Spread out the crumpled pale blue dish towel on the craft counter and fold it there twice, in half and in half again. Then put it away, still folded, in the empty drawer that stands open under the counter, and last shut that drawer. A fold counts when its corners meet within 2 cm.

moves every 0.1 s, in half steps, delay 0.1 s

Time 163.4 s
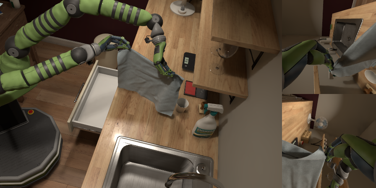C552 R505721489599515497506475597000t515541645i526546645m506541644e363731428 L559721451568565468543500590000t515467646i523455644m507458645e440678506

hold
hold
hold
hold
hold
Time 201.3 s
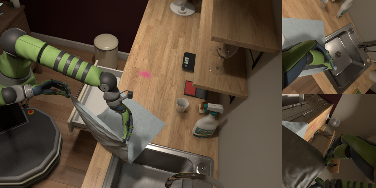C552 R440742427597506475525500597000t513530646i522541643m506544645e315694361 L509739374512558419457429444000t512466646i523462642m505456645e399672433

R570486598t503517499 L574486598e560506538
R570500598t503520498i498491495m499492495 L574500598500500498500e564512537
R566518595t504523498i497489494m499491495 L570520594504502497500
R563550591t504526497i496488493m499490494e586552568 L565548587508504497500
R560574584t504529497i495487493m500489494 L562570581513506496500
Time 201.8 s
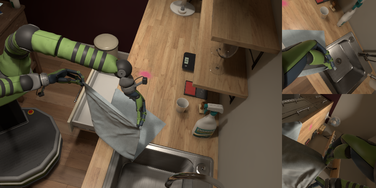C552 R454741445596505474526500597000t513530646i523541643m506544645e331694376 L523738392512558419457430443000t512466646i523462642m505456645e410673440

R558592582t505532495i495485491m500488493 L560586578515506496500
R556600580500500502500i498484491 L559594576517506494500
R554602580501500504500e574590570 L557598576517506496500
R554602578503500508500t505532495i495487493m498486493 L555600576517506496500
R553604575503500510500 L555600574517506496500
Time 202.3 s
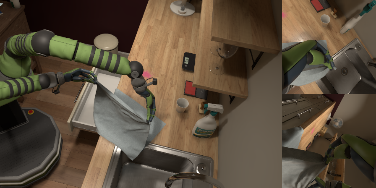C552 R466757461596506474526500596000t512532646i522537641m508546645e347707390 L536755407510565425452437439000t512466646i523462642m505456645e423681443

R553602575502500512500 L553600571519506494500
R549600573503498510500e546584579 L552592569519506494500
R546598568503498510500e541588576 L546586564519508494500
R540594562503500508500e533590571 L543578560517508496500
R537588555501500506500 L537570553515506496500
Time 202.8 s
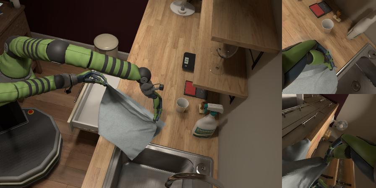C552 R477778475596513474526500597000t513532646i523537642m508546645e358723405 L547775421508574433448446434000t512466646i523462642m505456645e434694445

R530574546501500504500 L531558544513506496500
R522556535t504529496i495490494m497486493 L522542533510504497500
R511532522t504521498i497493497m497488495 L511524522
Rt503514499i497497499m497490496
R499502504500500502500i497498499 L499502504502500498500
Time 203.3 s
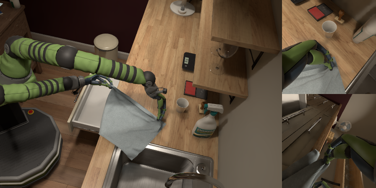C552 R484792484595516474526500596000t513532646i524536641m508546646e362736416 L553787430507579439444452432000t511466646i523462642m505456645e441703447

hold
Ri498496498
hold
hold
hold
hold
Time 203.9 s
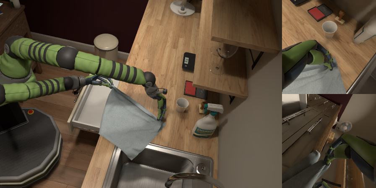C552 R484793484595517474526500596000t511532646i521537642m506546646e362736417 L554787431508579440444453432000t511466646i523462642m505456645e441703447

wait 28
R499508504 L498502504
R501518506 L501508508
R503536510 L506518513
R505544511 L510526515
R509548509500498500500 L514528514
R513544506 L519526511
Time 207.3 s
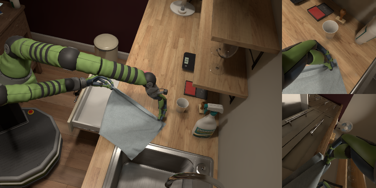C552 R485798486595517474526500596000t511532646i521537642m506546646e362740419 L555790432508579440444453432000t511466646i523462642m505456645e442705448

R514534504 L519520507
R510522501 L516514504
R506512501e499530506 L510506501
Re498522500 L504500502500500500500
Le506516499
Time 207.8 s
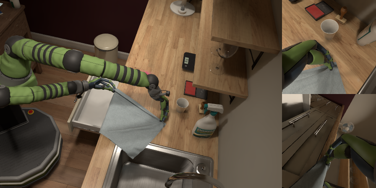C552 R488804486595517475526500597000t511532646i521537642m506546646e363747422 L559794433507579440444453432000t511466646i523462642m505456645e446711450

hold
hold
hold
L496496499
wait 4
Rm500491495 Lt505470495m501512493
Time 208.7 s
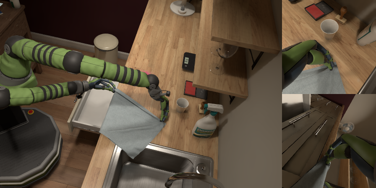C552 R488804486595517475526500597000t511532646i521537642m506546646e362748421 L559794433507579440444453432000t511466646i523462642m505456645e446712449

Rt504506501i501504500m500498497 Lt505481498i497504496m501505495
R496498501t504494501i503516502m500510498 Lt504499501i500490500m501493498
Rt504487501i502522502m500517498 Lt503511501i500481501m500487499
Rt503485500i501522500m500516498 Lt503514501i501480501m500487499
Rt500490500i499513500m500510500 Lt501513500
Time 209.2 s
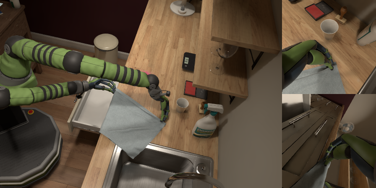C552 R488804486595517475526500597016t515525647i524555644m506558644e362748421 L559794433507579440444453432007t515470646i523449643m506446643e446712449

Rm500503500 Lt500505500i500495501m500497500
hold
hold
Li500501500
L498494500
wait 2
R496498499 L496494501
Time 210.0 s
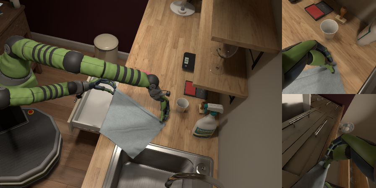C552 R488804486595517475526500597031t515518647i523564644m506564644e362748421 L559794433507579440444453432023t515478647i523440644m506440643e446712449

hold
R494498501
L498492502
R487496504 L498484502
R479496507 L498474504
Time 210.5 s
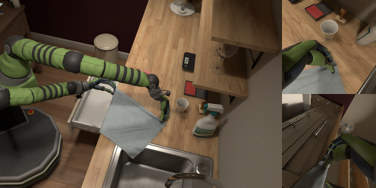C552 R487804486595517475526500597031t515518647i523564644m506564644e362748421 L559794433507579440444453432023t515478647i523440644m506440643e446711449

R464494510 L497456506500502500500
R452490512t500496500i500504500m500504500 L491444511500506498500t500503500i500497500m500497500
R445476507t500495500i500505500m500505500 L475442521504512497500t500509500i500491500m500491500
R442460498 L456448531507520493500
R443442487 L437462538509528491500
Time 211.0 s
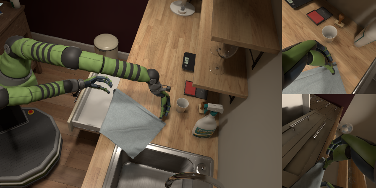C552 R480802488595517475525500597038t515514647i523568644m506568644e362744418 L557786435506580440441454433033t515483647i523435644m506435643e444706451

R448434481 L428474541511534489500
R458442480 L433484536511530491500
R470456484 L446492527509524493500
R481474489 L466494516
hold
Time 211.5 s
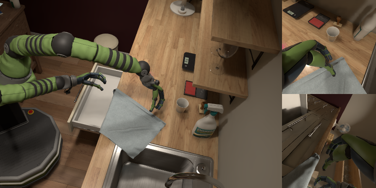C552 R472792485595517475525500597041t515513647i523569644m506569644e360732411 L546782442500583445427463443040t515487647i523432644m506431644e437690453

hold
R496496501
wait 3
R498498500i500499500 L496498501500502500500t500501500
R504504499500502498500t500504500i500495500m500495500 L494498503502506498500t500505499i500495499m500495500e502504496
R511512495499506494500 L492496503504512497500
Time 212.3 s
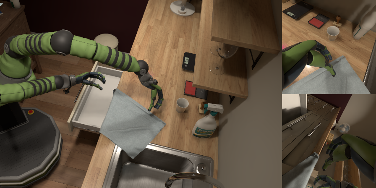C552 R471791484595517475526500597041t515513647i523569644m506569644e360730410 L544782443499584445426463444040t515487647i523432644m506431644e436688454

R517524490499508492500t500504500i500495500m500495500e508542517 L487496504507518495500i500496500
R524532489497510490500t500504500i500495500m500495500e507552521 L483496506507522493500
R528536486497512490500t500504500i500495500m500495500e509558523 L481496508509526493500t500502500
R528538486497512490500t500504500i500495500m500495500 L479496507509528493500
R528538484497514490500t500504500i500495500m500495500 L481494506509528493500
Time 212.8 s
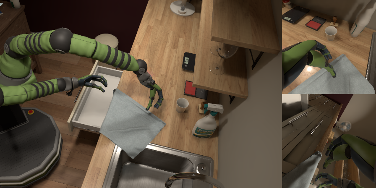C552 R475796482595513470530500595027t515519647i523561644m506561644e361737413 L542782444496586449419468452049t515490646i523427644m506427644e435686455

R530540486495512489500t500504500i500495500m500495500 L481496508509528493500
R532536490497510490500t500504500i500495500m500495500 L479496505509528491500
R535530496t500504500i500495500m500495500 L479496505509528491500
R534522504499504496500t500504500i500495500m500495500 L479496505509528491500
R530516514t500504500i500495500m500495500 L479496505509528491500
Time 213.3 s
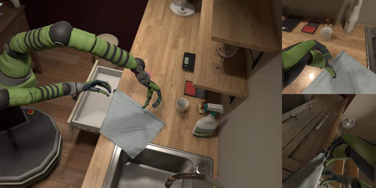C552 R481803480593506463538499593013t515524647i523553644m506553644e362747419 L539782446492589456409475466050t515492646i523427644m506427644e434681460

R525510525t500504500i500495500m500495500 L481496506509528491500
R520504531t500504500i500494500m500495500 L479496507509528493500
R516500534i500494500m500495500 L481496508509528493500
R514498530t500503499i500494500m500495500 L479496505509526493500
R512496520t500503499m500495500 L481496506509524493500
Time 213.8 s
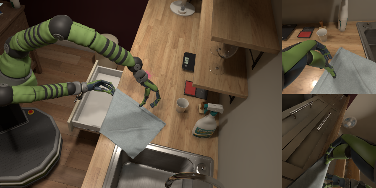C552 R487805484592505462538500592000t515530647i523545644m506545644e363751428 L535782447489592463403481483050t515492646i523427644m506427644e434677466

R509498511t500503499 L483494504507520493500
Rt500505499 L488496502504514497500
Rt500505499
hold
Rt500505499
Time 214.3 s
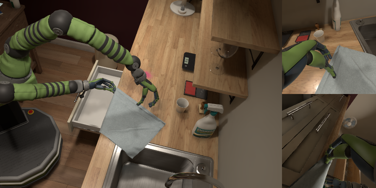C552 R489805486592505462538500592000t515532646i523542645m506541644e363753432 L533782448488594469401485494050t515492646i523427644m506427644e433675470

hold
Rt500505499 L498496502
hold
Rt500505499
hold
Rt500502500i499497499m500498499
R498496498t501508500i498494497m500496498 Lt500503499i500497500m500497500
R490492499t501514499i497491495m500495497 L496498499502502498500t500508499i500492500m500492500
R480488501t501517499i497490495m499494497e500494482 L494498501502506498500i500493500
R461476503504502501500t501517498 L490498501504510497500
